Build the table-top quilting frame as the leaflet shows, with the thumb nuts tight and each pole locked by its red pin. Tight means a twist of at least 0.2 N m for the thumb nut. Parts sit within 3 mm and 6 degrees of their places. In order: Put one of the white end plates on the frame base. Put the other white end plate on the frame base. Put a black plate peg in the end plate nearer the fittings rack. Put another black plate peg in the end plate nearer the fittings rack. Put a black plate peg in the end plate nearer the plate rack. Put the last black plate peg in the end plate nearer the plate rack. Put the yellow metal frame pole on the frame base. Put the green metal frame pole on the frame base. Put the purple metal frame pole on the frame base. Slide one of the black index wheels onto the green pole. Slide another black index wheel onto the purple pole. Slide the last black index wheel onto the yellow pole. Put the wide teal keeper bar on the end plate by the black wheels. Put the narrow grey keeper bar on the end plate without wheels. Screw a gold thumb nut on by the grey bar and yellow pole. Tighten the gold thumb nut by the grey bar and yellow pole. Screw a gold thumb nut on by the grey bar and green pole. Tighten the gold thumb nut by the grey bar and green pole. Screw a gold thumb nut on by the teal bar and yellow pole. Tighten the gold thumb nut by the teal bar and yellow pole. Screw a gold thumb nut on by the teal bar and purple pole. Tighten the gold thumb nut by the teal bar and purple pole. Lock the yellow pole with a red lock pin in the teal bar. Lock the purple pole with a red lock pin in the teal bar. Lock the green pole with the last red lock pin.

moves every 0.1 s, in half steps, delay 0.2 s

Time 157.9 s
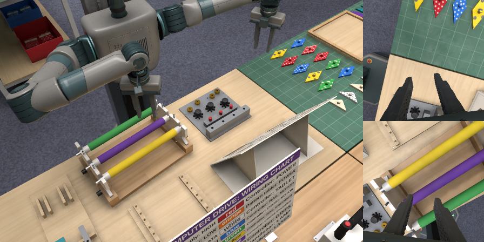C549 R456709439500600500400500503044e377657411 L575712531500600500586500448045e580683606

R528496522499454498500
R528496522500456500500
R529496524500456500500
R528496522500458500500
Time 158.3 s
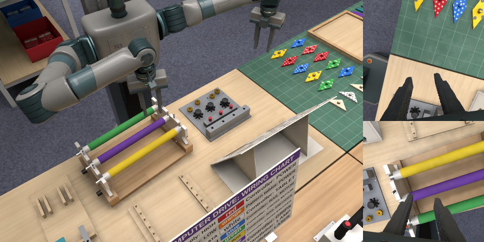C549 R461709443500600500403500477044e384658411 L575712531500600500586500448045e580683606

R519498518500470500500
hold
hold
R496498501501498498500
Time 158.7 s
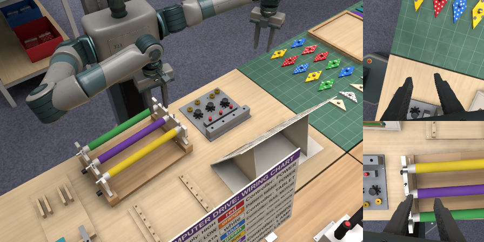C549 R466709446500600500411500455044e390659412 L575712531500600500586500448045e580683606

hold
hold
R498498501500500500500
R504500507500492500500
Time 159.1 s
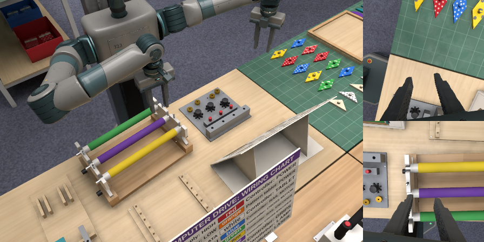C549 R466709446500600500412500453044e391660412 L575712531500600500586500448045e580683606

R515502519500478500500
R526506528500466500500e539502506
R531506533500458500500
R534506535500456500500e548496510
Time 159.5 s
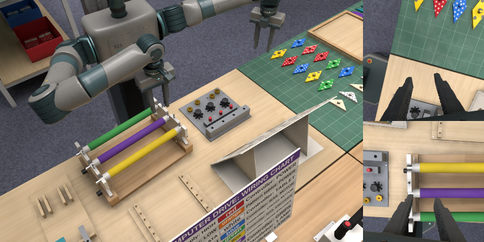C549 R467709447500600501414500449044e392660412 L575712531500600500586500448045e580683606

R534506535499456498500e543488514
R536508534499456498500e543484516
R536508534499456498500
R536510536500456500500
